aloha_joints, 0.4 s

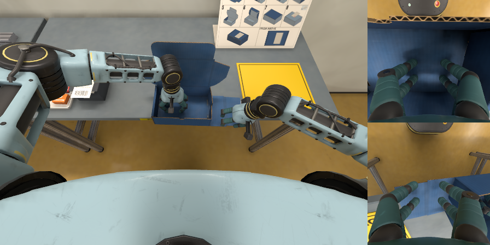R joints 18 63 -47 128 53 -69 -34, 369 -185 857, 19 24 -95, 0 97 25, 39, tips 19 -28 131, 19 28 131, -19 27 131, -19 -27 131. L joints 79 20 -107 88 80 -69 -20, 443 41 837, 0 0 -100, 3 100 0, 43, tips 19 30 131, 19 -29 131, -19 -30 131, -19 30 131. Torso joints 742. Base. Head 0 66. Camera 109 -2 1419, 41 0 -91, 0 -100 0
[1.381, 0.341, -1.874, 1.543, 1.392, -1.202, -0.342, 0.38, 0.019, 0.030, 0.131, 0.019, -0.029, 0.131, -0.019, -0.030, 0.131, -0.019, 0.030, 0.131, 0.313, 1.094, -0.818, 2.239, 0.920, -1.213, -0.592, 0.35, 0.019, -0.028, 0.131, 0.019, 0.028, 0.131, -0.019, 0.027, 0.131, -0.019, -0.027, 0.131, 0.742, 0.000, 0.000, 0.000, 0.000, 1.151]

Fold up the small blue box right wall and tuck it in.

[1.366, 0.337, -1.883, 1.529, 1.381, -1.186, -0.345, 0.44, 0.019, 0.033, 0.132, 0.019, -0.032, 0.132, -0.019, -0.030, 0.131, -0.019, 0.027, 0.131, -0.111, 1.243, -1.029, 2.417, -0.314, -1.131, 0.007, 0.44, 0.019, -0.033, 0.131, 0.019, 0.033, 0.131, -0.019, 0.033, 0.131, -0.019, -0.033, 0.131, 0.741, 0.000, 0.000, 0.000, 0.000, 1.151]
